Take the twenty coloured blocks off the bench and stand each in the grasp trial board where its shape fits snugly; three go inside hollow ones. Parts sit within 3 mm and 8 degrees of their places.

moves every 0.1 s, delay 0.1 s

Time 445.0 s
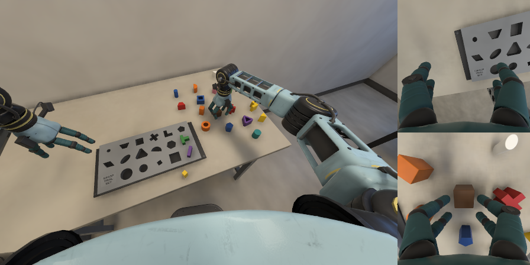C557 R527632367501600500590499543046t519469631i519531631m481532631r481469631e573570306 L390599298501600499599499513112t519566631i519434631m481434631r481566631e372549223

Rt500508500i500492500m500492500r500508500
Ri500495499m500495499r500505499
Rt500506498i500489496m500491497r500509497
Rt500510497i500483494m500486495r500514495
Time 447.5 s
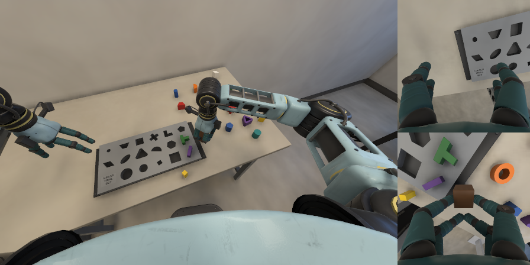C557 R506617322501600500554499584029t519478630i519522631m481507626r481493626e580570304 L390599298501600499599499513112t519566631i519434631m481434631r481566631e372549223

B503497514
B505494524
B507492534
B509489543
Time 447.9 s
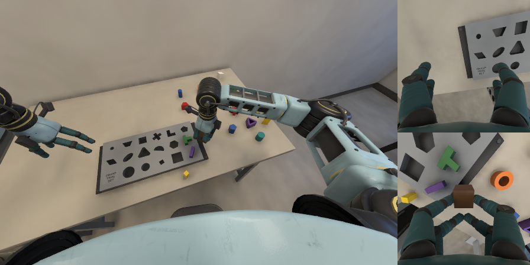C557 R507617322501600500554499584029t519478630i519522631m481507626r481493626e581570303 L390599298501600499599499513112t519566631i519434631m481434631r481566631e372549225

B511487551
B513486559
B515485566
R500500499 B516484571
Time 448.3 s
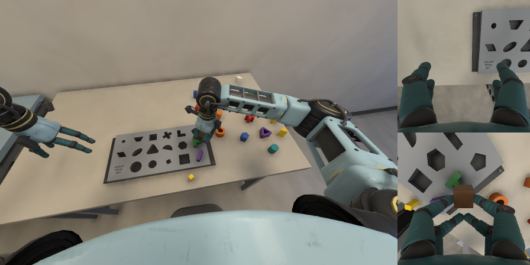C557 R506617322501600500554499584029t519478630i519522631m481507626r481493626e581570301 L390598298501600499599499513112t519566631i519434631m481434631r481566631e371549226

B516483576
B517482579
B518481581
B518481582
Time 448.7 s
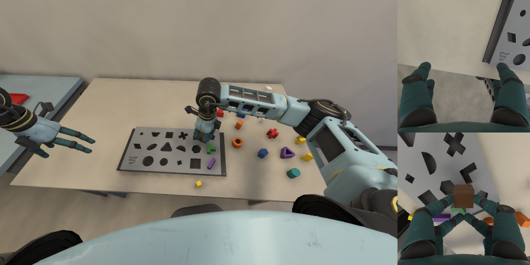C557 R506617322501600500554499584029t519478630i519522631m481507626r481493626e582570300 L390599298501600499599499513112t519566631i519434631m481434631r481566631e371549226

B518481581
B518481579
B517482576
B516484572
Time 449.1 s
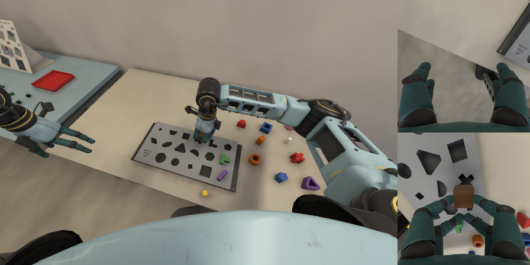C557 R506617322501600500554499584029t519478630i519522631m481507626r481493626e580570304 L390599298501600499599499513112t519566631i519434631m481434631r481566631e372549223

B514485566
B513486559
B511488552
B509490543
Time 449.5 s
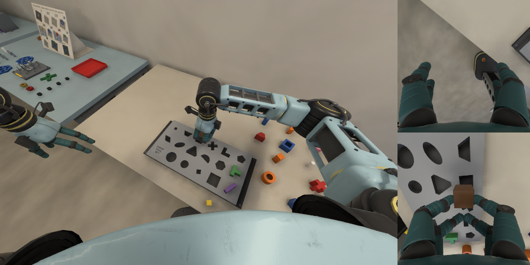C557 R506617322501600500554499584029t519478630i519522631m481507626r481493626e581570301 L390599298501600499599499513112t519566631i519434631m481434631r481566631e371549225

B507492534
B505494525
B503496515
hold
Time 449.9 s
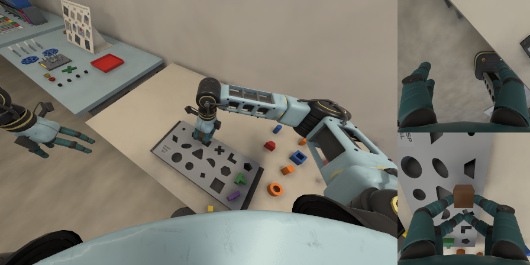C557 R506617322501600500554499584029t519478630i519522631m481507626r481493626e580570303 L390599298501600499599499513112t519566631i519434631m481434631r481566631e372549224

hold
R512501497500502500500 B500500500
R521503496500504500500
R522512496
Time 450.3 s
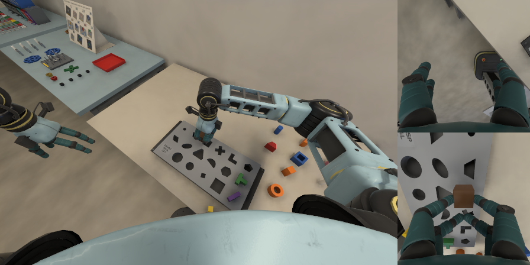C557 R508618321501600500555499584029t519478630i519522631m481507626r481493626e581570303 L390599298501600499599499513112t519566631i519434631m481434631r481566631e372549223

R517520498
R509521498500501500500
R504516499
hold
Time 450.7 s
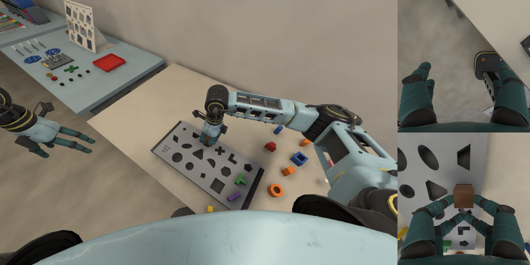C557 R513623321501600500557499582029t519478630i519522631m481507626r481493626e586571301 L390598298501600499599499513112t519566631i519434631m481434631r481566631e372549223

hold
hold
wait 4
R501501499
R502502499499500500500
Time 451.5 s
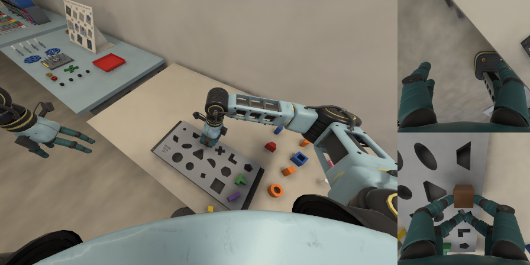C557 R513625321501600500557499582029t519478630i519522631m481507626r481493626e586572300 L390599298501600499599499513112t519566631i519434631m481434631r481566631e372549223

R502505499
R502507499
R501506499
hold
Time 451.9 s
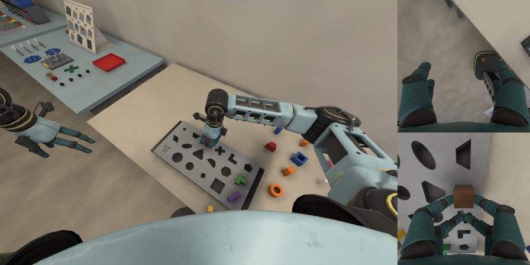C557 R513627321502600499557500582029t519478630i519522631m481507626r481493626e586573300 L390599298501600499599499513112t519566631i519434631m481434631r481566631e372549223

hold
hold
hold
R501504499
R501508498
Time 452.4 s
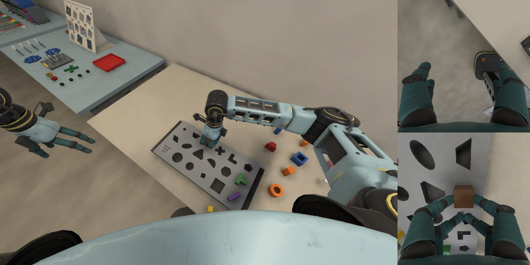C557 R513628321502600499557500582029t519478630i519522631m481507626r481493626e586573300 L390599298501600499599499513112t519566631i519434631m481434631r481566631e372549223

R501510498
R501509498
hold
hold
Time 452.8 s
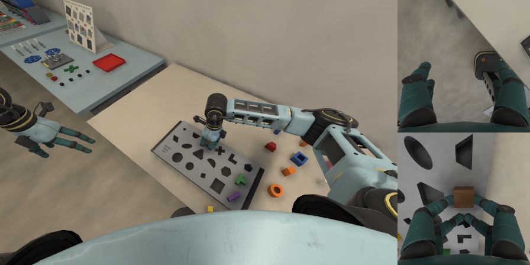C557 R513631320502600499557500582029t519478630i519522631m481507626r481493626e586574299 L390599298501600499599499513112t519566631i519434631m481434631r481566631e372549223

hold
Rt500509498i500487497
R501499499t500503499i500495499
R502498499t500499500i500501500m500501500r500499500
R502497499t500497500i500503500m500503500r500497500
R505489499500501500500t500495500i500505500m500506501r500494501
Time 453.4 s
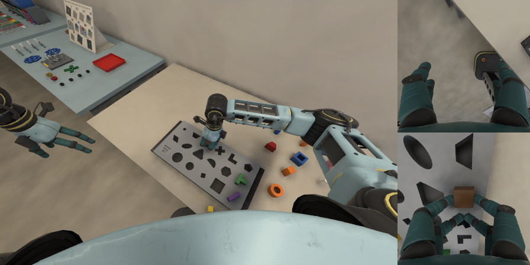C557 R513630320502600499557500582033t519476631i519525631m481508626r481492626e587574299 L390599298501600499599499513112t519566631i519434631m481434631r481566631e372549223

R510480499t500491500i500508500m500516503r500484503
R526473499501504500500t500494501i500505500m500517504r500483504
R544472498501506500500t500498500i500502499m500515503r500485503
R564478497500510500500t500501500i500499500m500509502r500490502
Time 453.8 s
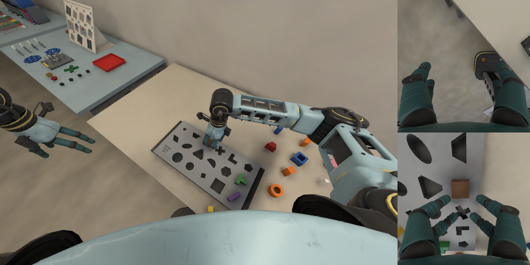C557 R518624320501600500559499581045t519469631i519530631m481522629r481479629e590572299 L390599298501600499599499513112t519566631i519434631m481434631r481566631e372549223

R577486495500513500500i500499500m500505501
R583493494500515500500m500503501
R584497495500517499500
R583499496499519499500r500499500
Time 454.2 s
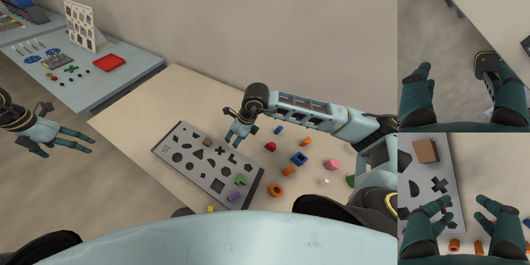C557 R542619319500600500570499571043t519470631i519529631m481528631r481472631e608565286 L390598298501600499599499513112t519566631i519434631m481434631r481566631e372549223

R583500497499520499500m500501500
R583500496499521499500
R583499495500522499500
R583499494500523499500
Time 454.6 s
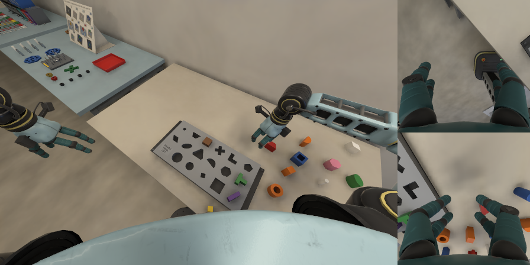C557 R569619319501600499585500553043t519470631i519529631m481529631r481471631e621556266 L390599298501600499599499513112t519566631i519434631m481434631r481566631e372549224

R583499494500523499500
R583501495500523499500
R584502496500523499500
R586501496500523499500e501488475
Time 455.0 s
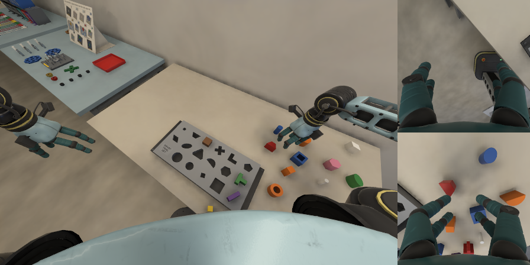C557 R597620317501600499596500529043t519470631i519529631m481529631r481471631e625546251 L390598298501600499599499513112t519566631i519434631m481434631r481566631e371549224

R587499495500523499500e500491481
R587496493500522499500e500496486
R585495492500521499500
R583497492500520499500
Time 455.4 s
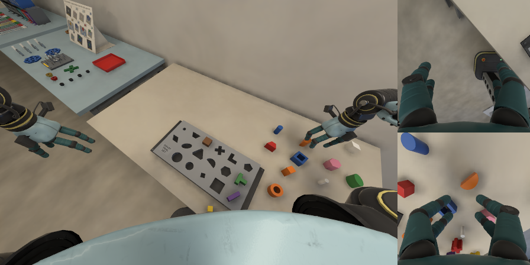C557 R626619316500600498600500503043t519470631i519529631m481529631r481471631e625543243 L390598298501600499599499513112t519566631i519434631m481434631r481566631e371549224

R582499493501519499500
R581500494500518498500
R579501496500516498500
R571505497500513498500
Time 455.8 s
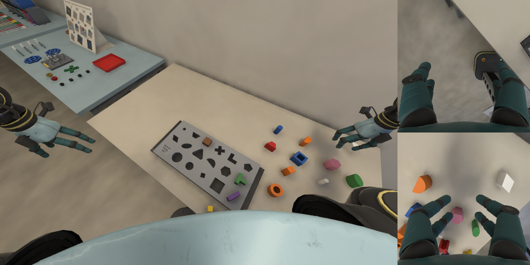C557 R653619314500600499598500481043t519470631i519529631m481530631r481471631e625544245 L390598299501600499599499513112t519566631i519434631m481434631r481566631e371549224

R560511497500510499500
R543515497500507498500
R527517499
R513515500
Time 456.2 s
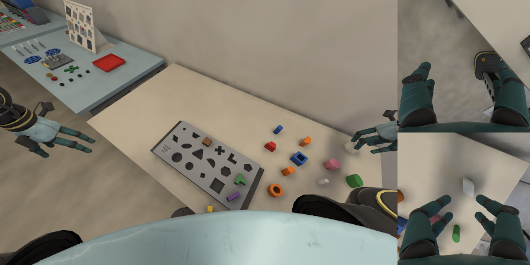C557 R673622313500600499595500470043t519470631i519529631m481530631r481471631e624550256 L390598298501600499599500513112t519566631i519434631m481434631r481566631e371549224

R505511500
R501506500500500499500
hold
hold
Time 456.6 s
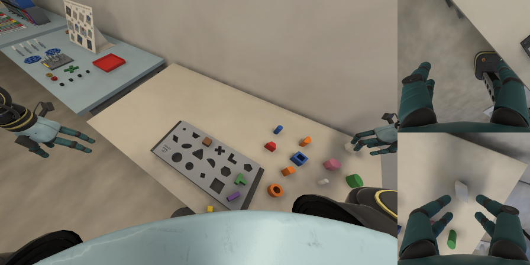C557 R675626313501600498595499469043t519470631i519529631m481530631r481471631e623553260 L390598298501600499599500513112t519566631i519434631m481434631r481566631e371549224

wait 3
R499499499
R497499499
hold
hold
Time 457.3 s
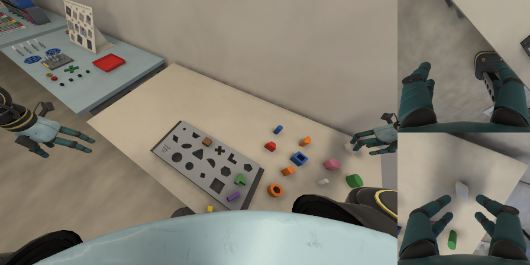C557 R675626314501600498595499469043t519470631i519529631m481530631r481471631e623553260 L390598298501600499599500513112t519566631i519434631m481434631r481566631e371549224

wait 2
R498501500t500502500i500497500m500497500r500503500
R498504501500499500500t500506499i500491498m500491498r500508498
R498508501t500502500i500497500m500497500r500503500
R498512500t500506499i500491498m500491498r500509498
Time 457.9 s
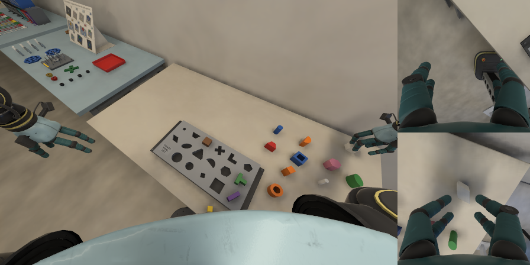C557 R674627314501600498595499469039t519472631i519527631m481527631r481473631e623553260 L390598298501600499599500513112t519566631i519434631m481434631r481566631e371549224

R499512499501499500500t500499501i500503501m500502501r500498501
R499510498i500503501
hold
R499502499500500500500t500499500
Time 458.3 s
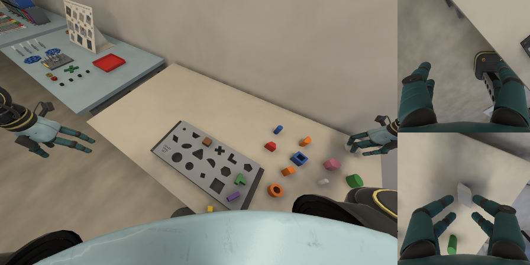C557 R674631314501600499595499470034t519474631i519524631m481524631r481476630e623555260 L390598298501600499599500513112t519566631i519434631m481434631r481566631e371549224

hold
Rm500501500
hold
hold
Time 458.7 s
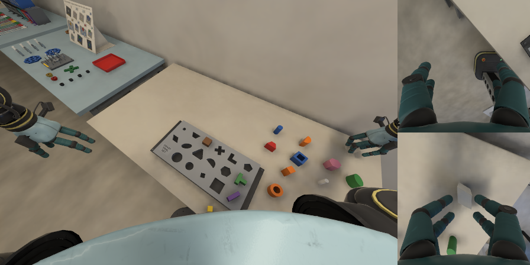C557 R674631314501600499595499470037t519473631i519527631m481526631r481474631e623555261 L390598298501600499599500513112t519566631i519434631m481434631r481566631e371549224

Rt500512500i500488500m500488500r500511500
hold
Rt500506500i500494500m500494500r500506500
Rt500503499i500493498m500494498r500506498
Rt500506497i500487495m500490496r500510496
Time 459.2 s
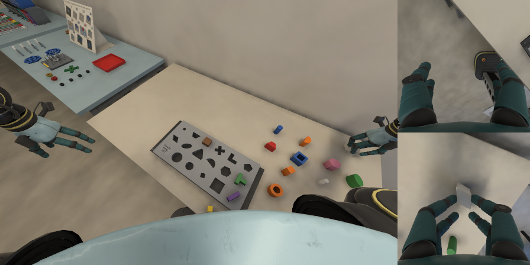C557 R674631314501600499595499470022t519481631i519520632m481517631r481483631e623555261 L390598298501600499599500513112t519566631i519434631m481434631r481566631e371549224

Rt500510496i500483493m500485494r500515494
Rt500510496m500488495r500512495
Rt500511496i500483494m500492497r500508497
R500493499
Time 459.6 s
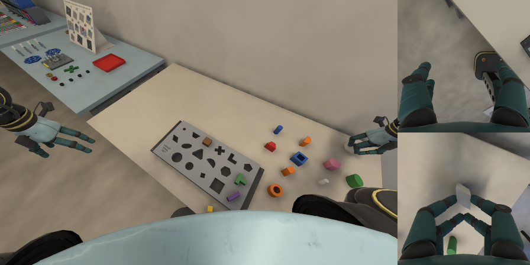C557 R674631314501600499595499470019t519482630i519518631m481506627r481493627e623555261 L390598298500600499599500513112t519566631i519434631m481434631r481566631e371549224

R500483499
R490472500
R473463501
R452464502500499500500
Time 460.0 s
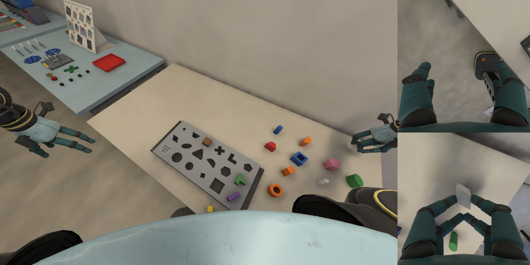C557 R673626314501600499595499470019t519483630i519518631m481506627r481494627e623553259 L390598298500600499599500513112t519566631i519434631m481434631r481566631e371549224

R434472502e505477461
R422485501500498501500
R416495501500498501500
R415500501500497501500
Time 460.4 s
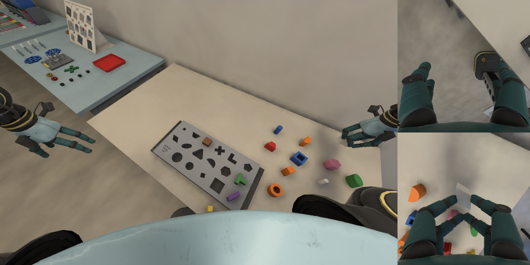C557 R652618316502600499596498472019t519483630i519518631m481506627r481494627e626545247 L390598299501600499599500513112t519566631i519434631m481434631r481566631e371549224

R414500502
R414499502500497502500
R414499502500497502500
R416499503500497502500
